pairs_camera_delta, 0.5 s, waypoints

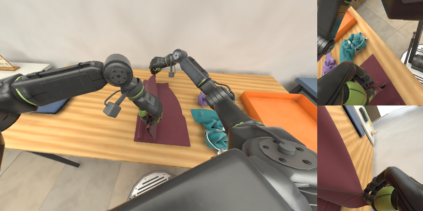R -29 -228 726, -19 21 96, -96 -25 -14, 0, tips 18 44 124, 21 58 127, 4 52 125, -12 47 122, -27 49 109. L -42 63 415, -22 60 77, -97 -22 -10, 0, tips 18 -47 120, 21 -61 126, 3 -57 125, -12 -52 122, -27 -54 110. Base. Head -22 50. Camera 529, 0 -64 -77

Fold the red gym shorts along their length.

R: position x=+18 y=+12 z=+11 rotation rx=+0.3 ry=-1.5 rz=+1.2 thumb thumb_x=-1 thumb_y=+13 thumb_z=-5 index index_x=-1 index_y=-13 index_z=-4 middle middle_x=+0 middle_y=-3 middle_z=-2 ring ring_x=+0 ring_y=+0 ring_z=+0 little little_x=+0 little_y=+0 little_z=+0 | L: position x=+44 y=+22 z=+21 rotation rx=+0.2 ry=-1.6 rz=+1.4 thumb thumb_x=+1 thumb_y=-21 thumb_z=-11 index index_x=-1 index_y=+20 index_z=-8 middle middle_x=+1 middle_y=+8 middle_z=-4 ring ring_x=+0 ring_y=+0 ring_z=+0 little little_x=+0 little_y=+0 little_z=+0 | base forward=+0 left=+0 turn_left=+0.0
